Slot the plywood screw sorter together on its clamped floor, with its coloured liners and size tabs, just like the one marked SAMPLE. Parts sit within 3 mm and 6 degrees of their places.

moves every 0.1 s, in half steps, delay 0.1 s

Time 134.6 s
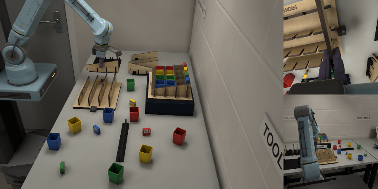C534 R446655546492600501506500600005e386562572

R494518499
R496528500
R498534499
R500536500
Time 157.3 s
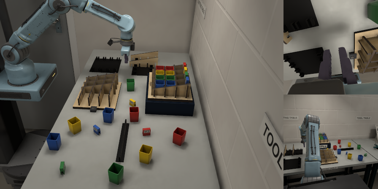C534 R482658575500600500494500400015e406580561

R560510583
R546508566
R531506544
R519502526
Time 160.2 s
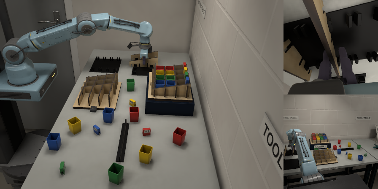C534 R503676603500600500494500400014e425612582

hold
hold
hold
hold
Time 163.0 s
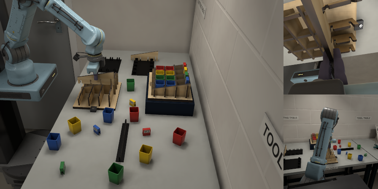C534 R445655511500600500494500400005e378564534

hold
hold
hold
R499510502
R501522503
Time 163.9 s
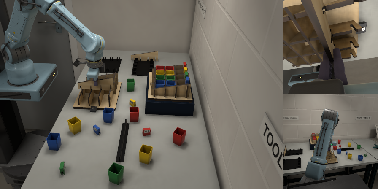C534 R445662511500600500494500400005e381567532

R500536500
R500534500
R499530502
R500526500
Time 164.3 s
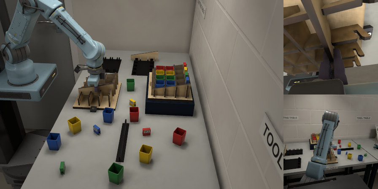C534 R445670511500600500494500400005e384570530

R500520500
R500516500
hold
R500504500
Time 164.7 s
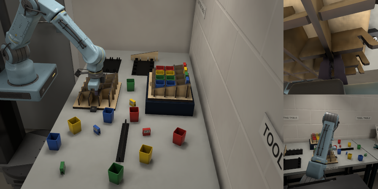C534 R445674511500600500494500400005e385571530

hold
hold
R500500500
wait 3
R500500500500500500510
R500500500500500500509
hold
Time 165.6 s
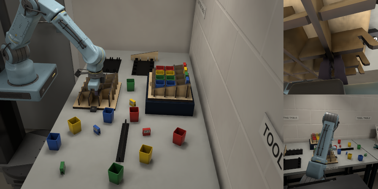C534 R445674511500600500494500400013e385571530

hold
R500494500
R501480503
R502458505
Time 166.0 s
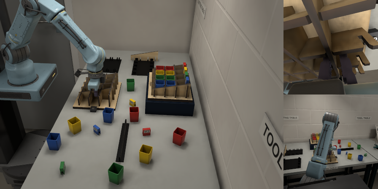C534 R445673511500600500494500400015e384570530

R501436507
R505424513
R512434527
R523450547499500497500
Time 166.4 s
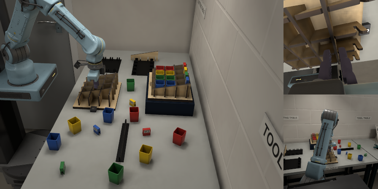C534 R446659514500600500494500400015e380565535

R534472567
R544490584500500496500
R552502601500500496500
R552506607500500496500
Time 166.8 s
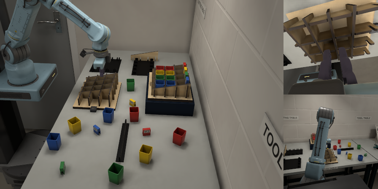C534 R454654530503600499494499400015e383564544

R555508609501500494500
R555510609501500494500
R555510611501500494500
R555508609501500494500
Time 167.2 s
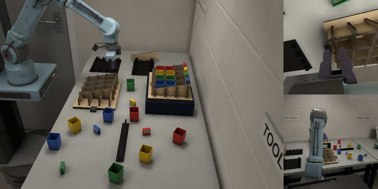C534 R465656554507600499494500400015e391567554

R554508608501500494500e542526544
R555508611499500493500e542530549
R555508611
R555508611500500496500
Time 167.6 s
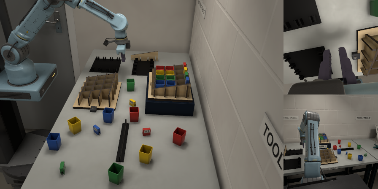C534 R477657578511599499494499400015e401574565

R556510607501500494500
R551508603501500494500
R547508599501500494500
R539506580
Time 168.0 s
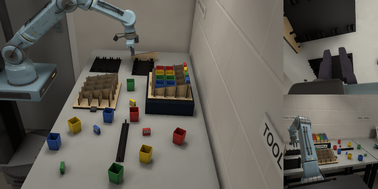C534 R489659601515599499494500400015e409583579

R528504556500500496500
R518504534
R509500515
hold
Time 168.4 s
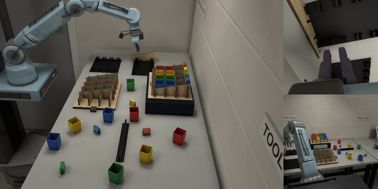C534 R494660613517599499494500400015e412589585

hold
hold
R505504509
R512508518
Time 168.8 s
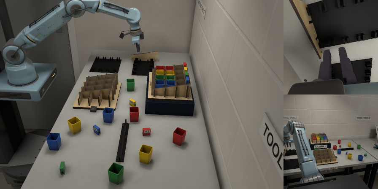C534 R494660613517598499494500400015e412589585

R520514528
R526514535
R530516541
R529518539
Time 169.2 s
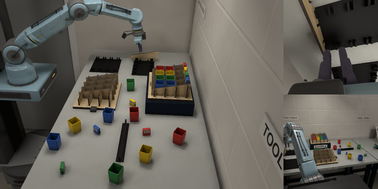C534 R499663619517599499494500400015e417598591

R522520529
R515522522
R509526510
R504532502
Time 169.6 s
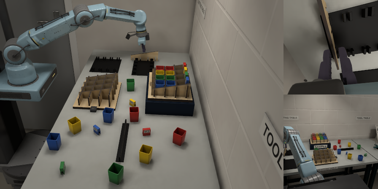C534 R503667625517599499494500400015e420607596

R499534497
R500530496
R500520496
R500510496
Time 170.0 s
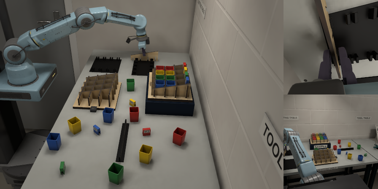C534 R504674625517598499494500400015e421609595

hold
R500500500
hold
hold
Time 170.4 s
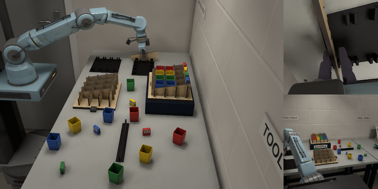C534 R503675624517598499494500400015e421608595

hold
R500500500500500500485
hold
hold
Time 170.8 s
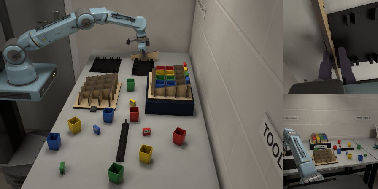C534 R503675625517598499494500400006e421608595

hold
hold
hold
R500490500
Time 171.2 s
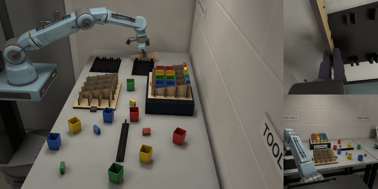C534 R503675625517598499494500400005e421608595

R500474500
R498452495
R495436487
R487434470
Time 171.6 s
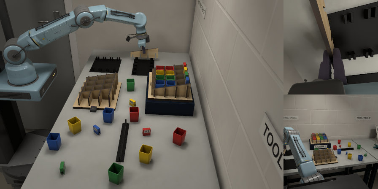C534 R503665623517598499494500400005e419604594

R477448453
R467466431
R456480409e464422428
R447486395
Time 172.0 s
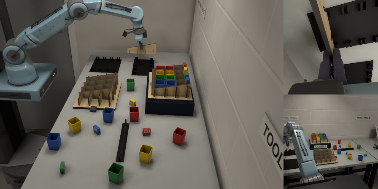C534 R496657609518598499494500400005e412589583

R445490389
R446492392
R446490392
R447490390
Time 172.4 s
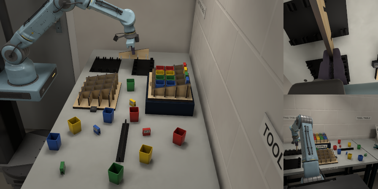C534 R484655584518598499494500400005e402575567

R447490390
R446492387
R445492389
R447492390
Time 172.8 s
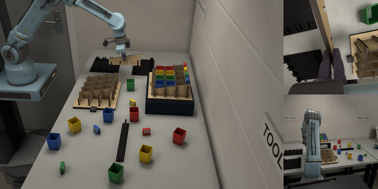C534 R473653560517598499494500400005e391567555

R447490390
R447490390
R446492392
R447492390e456488451
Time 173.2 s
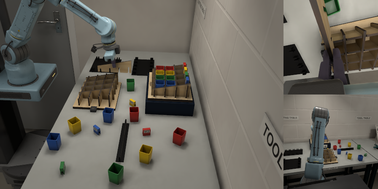C534 R461652536517598499494500400005e381562545

R447492390e459492449
R447492390
R447492395
R452498403
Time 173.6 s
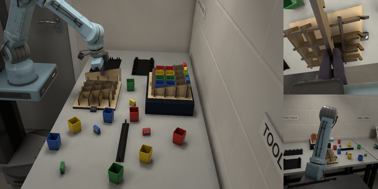C534 R450650512517598499494500400005e373561535

R462508421
R477518448
R488524473
R492522488
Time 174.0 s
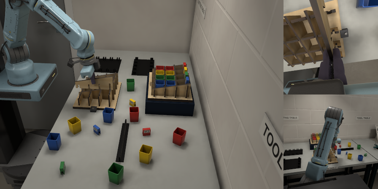C534 R444653500517598499494500400005e371563529

R497512497
hold
hold
R500510500
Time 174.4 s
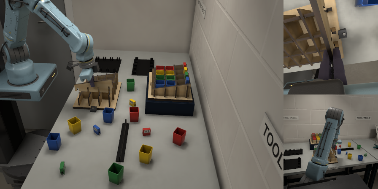C534 R444655499517599499494500400005e371563528

R500520500
R502528501
R502532501
R500536500
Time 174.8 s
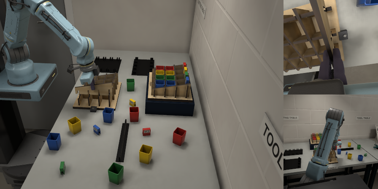C534 R444660499517599499494500400005e373565527

R500536500
R500536500
R500536500
R500530500
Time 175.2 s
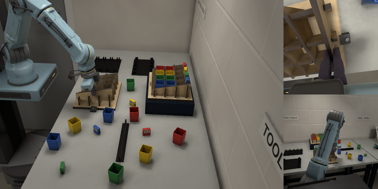C534 R444668499517599499494500400005e376568524

R500524500
R500520500
R500516500
R500508500
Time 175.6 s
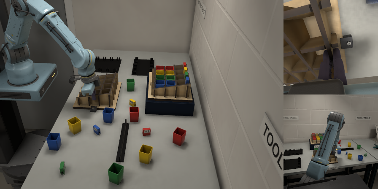C534 R444673499517599499494500400005e378570523

hold
hold
R500500500
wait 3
R500500500500500500510
R500500500500500500509
hold
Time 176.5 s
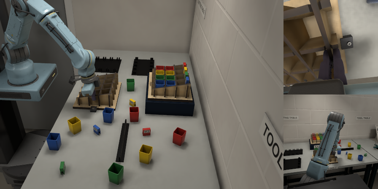C534 R444673499517599499494500400008e378570523

hold
R500494500
R501476503
R502454505500498500500
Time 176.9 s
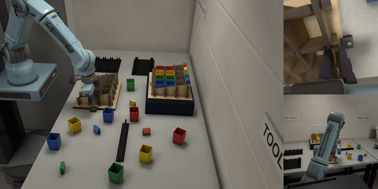C534 R444672499517599499494500400015e377569524

R507430505500494500500
R514422504501486503500
R526438509500472504500
R542464514499458506500
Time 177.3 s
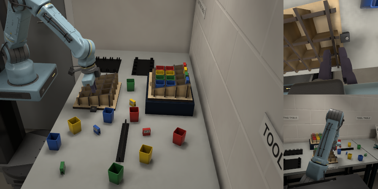C534 R446657500516599500502500400015e374565527

R554490517499446508500
R566506520498434510500
R578516525496420509500
R585522526494414508497
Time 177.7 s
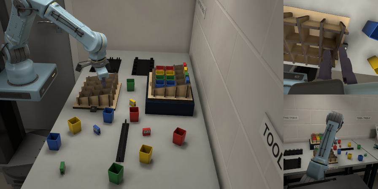C534 R459655505508600504546500411015e385574523

R582522522492416508500
R574518521491426507500
R550512515494448504500
R531508509497468501500
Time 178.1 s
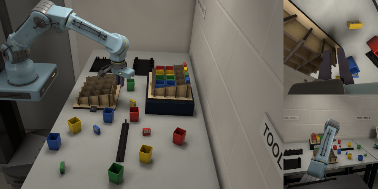C534 R475659510501600501587500451012e399587524

R514504502498486499500
hold
hold
hold
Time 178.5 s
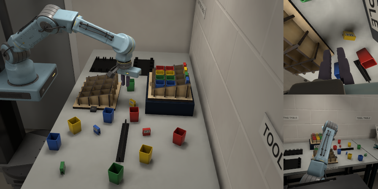C534 R478660510501600500592500460012e400588525

B500499500
B500494500
B500486500
B499476500
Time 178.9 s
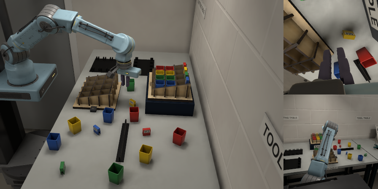C534 R478660508501600500591499460012e400588522

B499468500
B500461500
B500454500
B499448500
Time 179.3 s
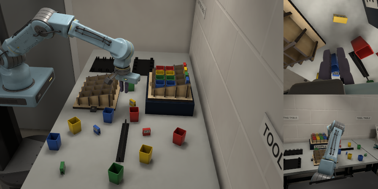C534 R477660491501600500591499460012e399588505

B499443500
B500439500
B499435500
B499432500
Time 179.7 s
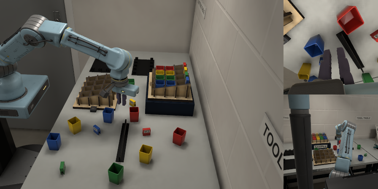C534 R475660465501600500591500460012e398588479

B500431500
B499432500
B499434500
B500437500
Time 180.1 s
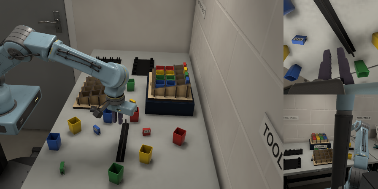C534 R474660435501600500591499460012e396588449

B499440500
B499445500
B500449500
B499455500
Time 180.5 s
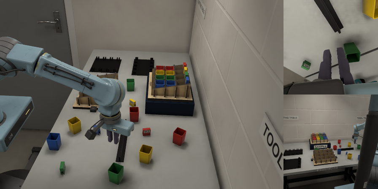C534 R473660410501600500591499460012e395588424

B499462500
B500470500
B500478500
B500487500
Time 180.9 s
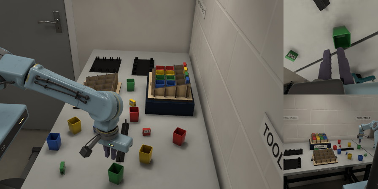C534 R472660396501600500591500460012e394588411

B500494500
hold
hold
hold
